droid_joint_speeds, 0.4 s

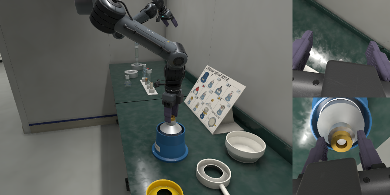R joints -9 68 -21 88 -60 -21 130, 291 -530 188, -1 0 -100, -72 -70 1, 54. L joints 17 22 -13 116 24 -94 15, 574 334 501, 61 25 -75, 40 -92 2, 94. Torso joints 766. Base. Camera 18 -1290 642, 19 89 -41, 98 -21 -2

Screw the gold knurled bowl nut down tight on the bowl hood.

[0.09, 0.09, -0.21, 0.04, 0.10, 0.06, -1.08, 0.43, 0.00, 0.00, 0.00, 0.00, 0.00, 0.00, 0.00, 0.00, 0.000, 0.000, 0.000, 0.000]
